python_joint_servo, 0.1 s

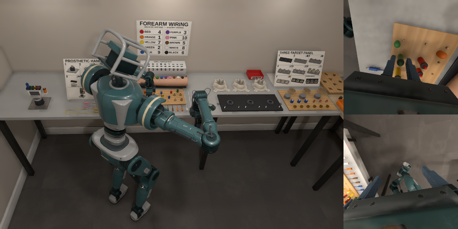R joints 108 91 -102 136 -86 95 -90, 290 -343 1022, 0 0 -100, -71 -70 0, 110. L joints 70 35 -92 100 -109 79 14, 434 132 843, 0 0 -100, 79 62 0, 29. Torso joints 431. Base. Camera -681 -781 2120, 60 38 -71, 58 -81 6
right.servo_j([1.882, 1.592, -1.777, 2.370, -1.501, 1.650, -1.568])
right.gripper.move(0.110)
left.servo_j([1.221, 0.618, -1.612, 1.738, -1.899, 1.383, 0.249])
left.gripper.move(0.029)
torso.move(0.431)
base.move(0.000, 0.000, 0.000)

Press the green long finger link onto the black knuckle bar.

left.servo_j([1.212, 0.615, -1.616, 1.730, -1.908, 1.374, 0.248])
